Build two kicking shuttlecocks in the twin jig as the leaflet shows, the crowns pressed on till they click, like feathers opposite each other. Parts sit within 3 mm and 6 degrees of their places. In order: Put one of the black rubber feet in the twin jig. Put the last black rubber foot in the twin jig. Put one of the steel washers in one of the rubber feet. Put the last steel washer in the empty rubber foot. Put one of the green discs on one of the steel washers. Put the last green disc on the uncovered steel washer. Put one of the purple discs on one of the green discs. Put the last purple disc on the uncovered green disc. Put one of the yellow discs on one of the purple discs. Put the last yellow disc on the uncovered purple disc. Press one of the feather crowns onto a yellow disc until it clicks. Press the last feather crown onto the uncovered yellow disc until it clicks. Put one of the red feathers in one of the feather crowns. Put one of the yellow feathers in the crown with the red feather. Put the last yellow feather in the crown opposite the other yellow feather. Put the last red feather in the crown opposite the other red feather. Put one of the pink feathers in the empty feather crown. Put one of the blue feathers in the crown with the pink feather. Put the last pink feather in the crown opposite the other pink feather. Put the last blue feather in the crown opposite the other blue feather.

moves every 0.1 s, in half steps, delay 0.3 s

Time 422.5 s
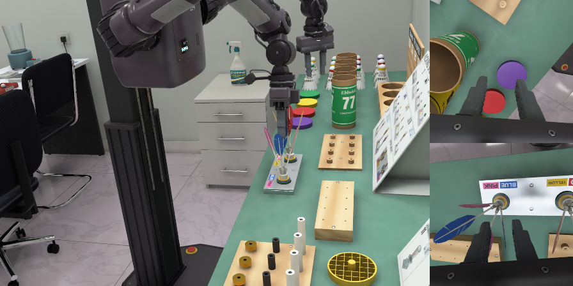C523 R533620540494597477527524593027e497511508 L573606628500600500402500479036e539522692

R507424530e489460523
R510420549e492446550
R521448574e510464572
R527482593e532498583
R528506601e539520585
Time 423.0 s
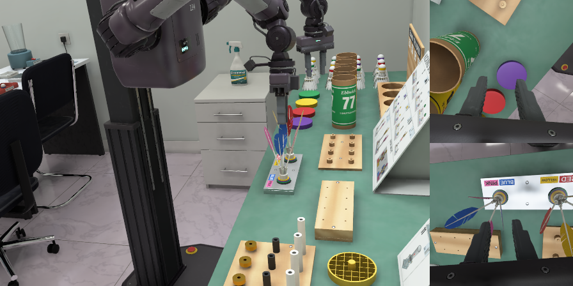C523 R534609543494597477527523593027e495505511 L573606628500600500402500479036e539522692

R523520594e535528580
R512544565e532538558
R505564531e528544532
R498566501
R498552487
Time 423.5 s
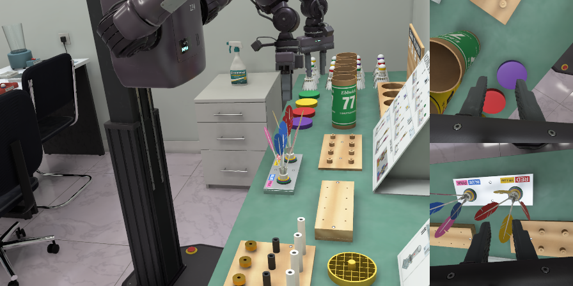C523 R542605568493597477527524593027e502504532 L573606628500600500402500479036e539522692

R497532490e511528492
R497516495502500499480
hold
hold
hold
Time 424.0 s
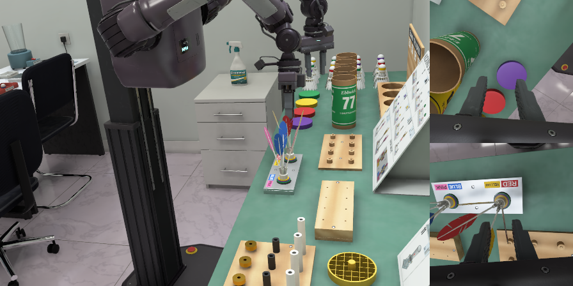C523 R543619570493597477527524593027e507513535 L573606628500600500402500479036e539522692

hold
hold
hold
hold
R497498500500500500523
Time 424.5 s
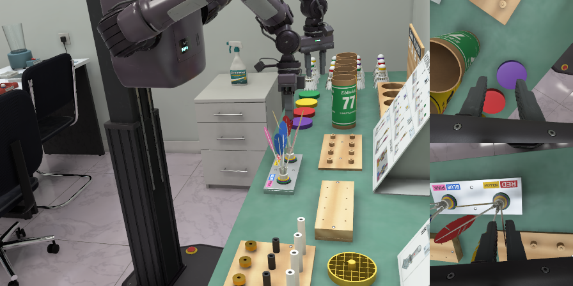C523 R543620570494597478527523594004e507514535 L573606628500600500402500479036e539522692

hold
hold
hold
hold
hold
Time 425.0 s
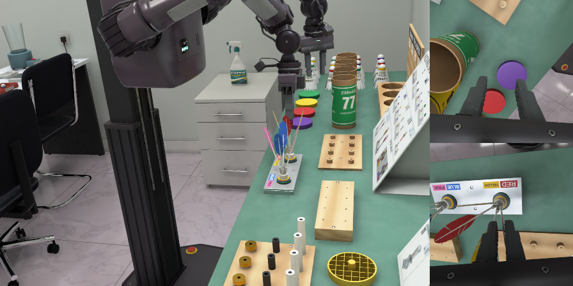C523 R543620570494597478527523593016e507514535 L573606628500600500402500479036e539522692

R497496500
R499474506
R500450510
R494442509500506497500
R489444505504516495500e481464494
R487464499506536491500e482470481
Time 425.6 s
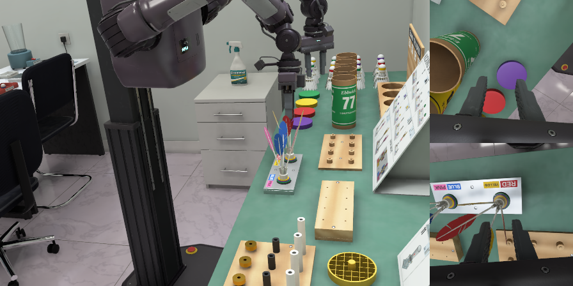C523 R543618571494597478527523594027e507513535 L573606628500600500402500479036e539522692

R487486495508554484500
R484498494510558483500
R483500493510560483500
R481498491510560480500
R480498492512560482500
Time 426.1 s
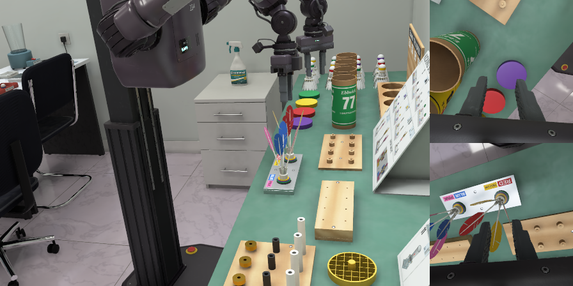C523 R541607572497598483552516584027e503506529 L573605628500600500402500479036e539522692

R480498490510560483500e489512457
R482500488510562483500e489510464
R483500490510560483500e488508467
R483500490510560483500e483490480
R485500489510562483500e485488486
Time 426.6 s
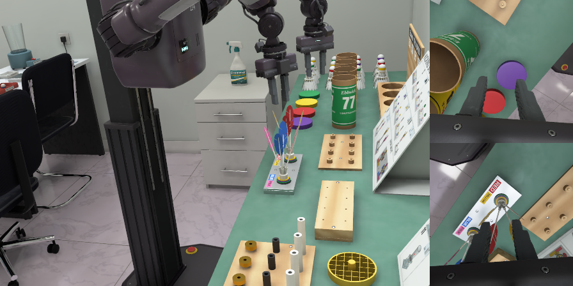C523 R536607570507599492591497541027e500510514 L573606628500600500402500479036e539522692

R487506489510558483500e494504485
R493530490508540487500
R499552488503522493500
R503556490500510497500
R504548495e516540498
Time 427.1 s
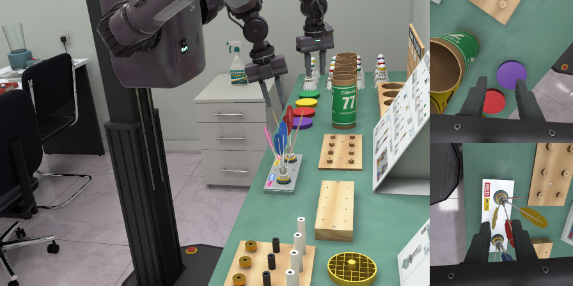C523 R533607567520598494596479484027e496509508 L573605628500600500402500479036e539522692

R502528499e510530493
R500510500500500500480
R499502498
hold
hold
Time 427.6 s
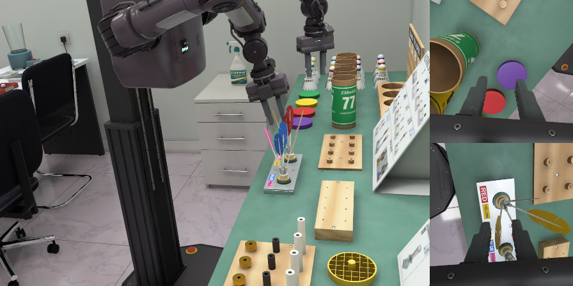C523 R534620565522597494594477473027e500519507 L573606628500600500402500479036e539522692

hold
hold
R497498500500500500524
hold
hold
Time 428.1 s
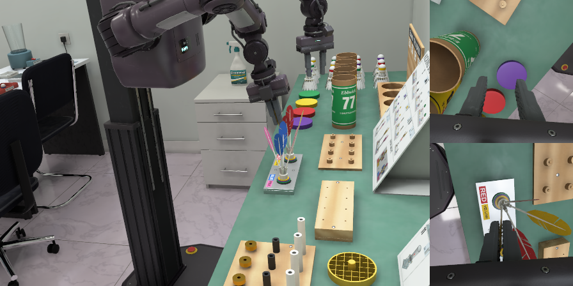C523 R534621565522597493594477473003e500519507 L573606628500600500402500479036e539522692

hold
hold
hold
hold
hold
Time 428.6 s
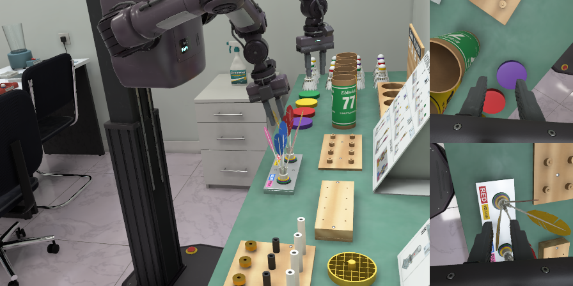C523 R534621565522597493594477473027e500519507 L573606628500600500402500479036e539522692

R491472501
R484442499
R474430481
R468432459e445446458
R468456432e431450448
R472486412e428480434
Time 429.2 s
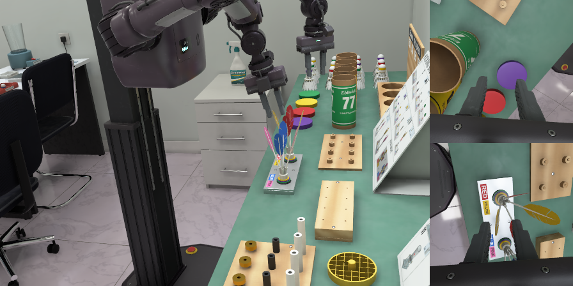C523 R532612565522597494594477473027e498516506 L573606628500600500402500479036e539522692

R472504402e425506423
R475514403500500500500
R486536429
R498558460
R507558483
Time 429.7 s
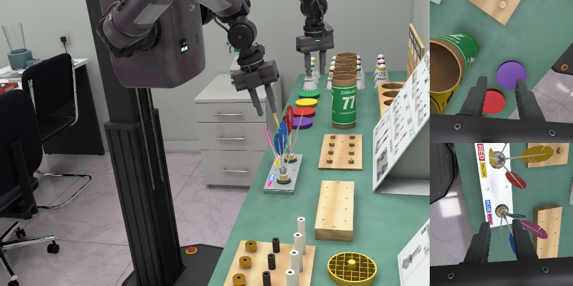C523 R524606543522597494594477473027e480508490 L573605628500600500402500479036e539522692

R510546493
R505528497
R499512498500500500479
hold
R497500500
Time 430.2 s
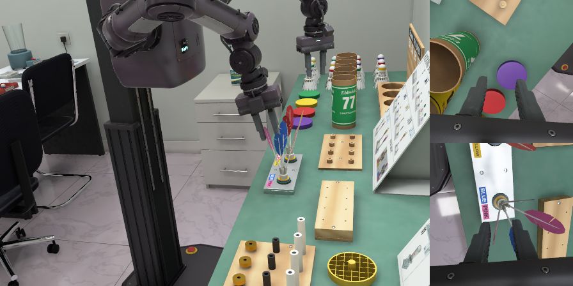C523 R525619535522597494594477473027e476517483 L573606628500600500402500479036e539522692

hold
hold
hold
R497498500500500500524
hold
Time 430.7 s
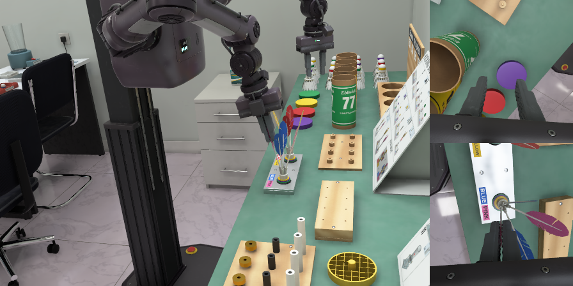C523 R525620535522597494594477473003e477518483 L573606628500600500402500479036e539522692

hold
hold
hold
hold
R496496501
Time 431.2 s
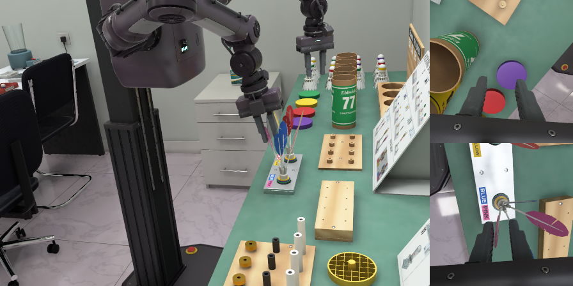C523 R525620535522597494594477473026e477518483 L573606628500600500402500479036e539522692

R491472501
R487444502
R492422503
R507418500502500506500
R535442487508500529500
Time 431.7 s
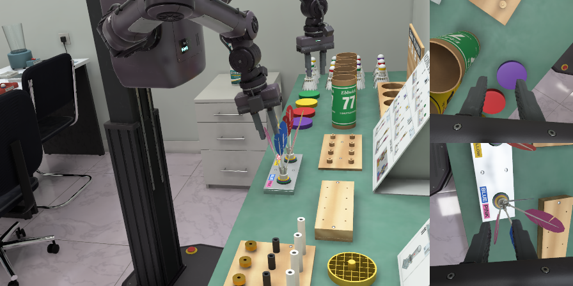C523 R525616535522597494594477473027e476517483 L573606628500600500402500479036e539522692

R560474477513500550500e557480548
R566500480515500556500e583474578
R563510485513500550500e591490590
R540534491509500530500e573520561
R510564497
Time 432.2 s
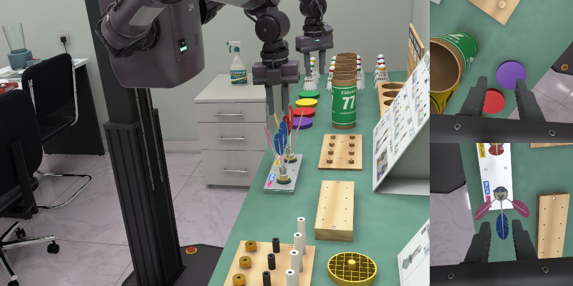C523 R533601532496600501596504473027e477509487 L573605628500600500402500479036e539522692

R489572498
R483560500
R487540502
R494518502500500500480
R496506501
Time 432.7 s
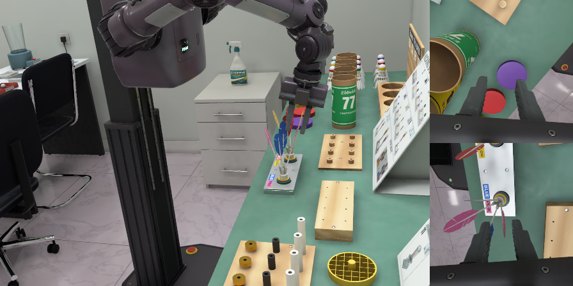C523 R540615531477597506594524474027e492514499 L573605628500600500402500479036e539522692

hold
hold
hold
hold
R497498500500500500523
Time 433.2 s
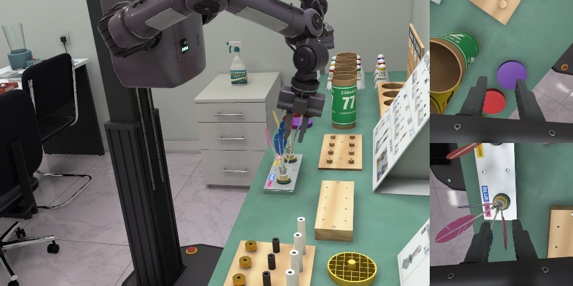C523 R539620531477597506594524474025e493517498 L573606628500600500402500479036e539522692

hold
hold
hold
hold
hold
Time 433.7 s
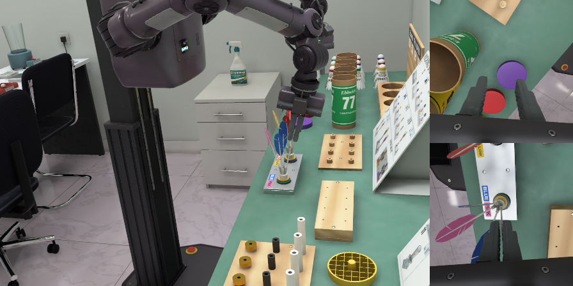C523 R539619531477597506594524474003e493517498 L573606628500600500402500479036e539522692

hold
hold
R502474499
R506446498
R507432503500498497500
R505434507500492497503e491460519
